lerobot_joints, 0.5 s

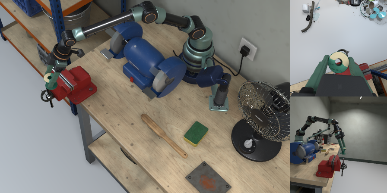R joints -22 49 53 52 0, 605 247 198, 41 17 -90, 38 -92 0, 48. Camera 221 1252 1619, 0 -56 -83, -100 -5 3
{"j1.pos": -22.2, "j2.pos": 48.9, "j3.pos": 53.1, "j4.pos": 51.9, "j5.pos": -0.2, "grip.pos": 59}

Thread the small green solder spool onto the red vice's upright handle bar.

{"j1.pos": -20.4, "j2.pos": 54.6, "j3.pos": 43.0, "j4.pos": 56.0, "j5.pos": -0.1, "grip.pos": 55}
